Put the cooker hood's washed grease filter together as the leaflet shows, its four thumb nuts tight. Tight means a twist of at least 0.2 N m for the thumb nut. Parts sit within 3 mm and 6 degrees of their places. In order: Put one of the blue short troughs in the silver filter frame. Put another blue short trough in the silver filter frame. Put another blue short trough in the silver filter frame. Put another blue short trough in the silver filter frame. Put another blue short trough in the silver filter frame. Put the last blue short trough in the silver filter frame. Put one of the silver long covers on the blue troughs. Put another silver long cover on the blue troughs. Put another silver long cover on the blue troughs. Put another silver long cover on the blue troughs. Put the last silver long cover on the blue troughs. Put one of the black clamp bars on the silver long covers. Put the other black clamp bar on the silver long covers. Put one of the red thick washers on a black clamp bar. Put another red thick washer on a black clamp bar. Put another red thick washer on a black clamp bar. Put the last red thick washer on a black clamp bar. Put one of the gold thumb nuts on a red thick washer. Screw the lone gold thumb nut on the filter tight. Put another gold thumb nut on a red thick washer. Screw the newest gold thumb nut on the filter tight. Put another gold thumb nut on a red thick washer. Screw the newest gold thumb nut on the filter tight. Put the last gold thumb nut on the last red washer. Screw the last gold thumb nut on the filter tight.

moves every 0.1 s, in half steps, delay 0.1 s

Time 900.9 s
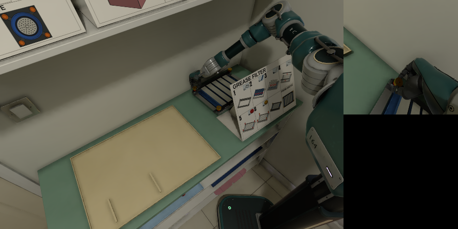C549 R521682462500600500432500574010t515529625i516564626m507544563r490543556l479541551e596575431

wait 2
Rt501507498i501493498m500500501r500500501l500500501
Rt500497500i500503500m500500502r500499502
Rt499495500i501505500m500500503l500499502
Rt494497500i506503500r500499502
Rt488501500i511499500m500500502r500500502l501499502
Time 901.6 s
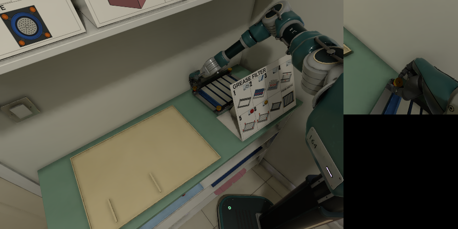C549 R521682462500600500432500574016t515525625i516567626m507545565r490542558l478541552e596575431

Rt485506500i513494500m500499502r500500502
Rt489508500i510492500r500500502l501500502
Rt497509500i504492499m500500502
Rt505511499i497490498
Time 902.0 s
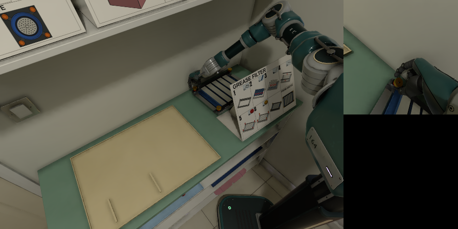C549 R521682462500600500432500574007t499530625i531561626m507544567r490542560l479540554e596575431

Rt509512499i493489497r500500501
Rt510507500i494492498
Rt510506500m500500501
Rt510506499i495493497l500500501
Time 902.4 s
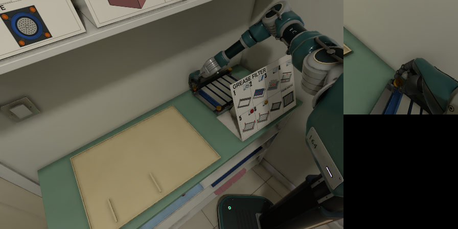C549 R521682462500600500432500574002t502534625i528558626m507545568r490542561l479540555e596575431

Rt511507498i494493497
Rt512507498i493493497
Rt512508497i493492496
Rt512510497i494491496
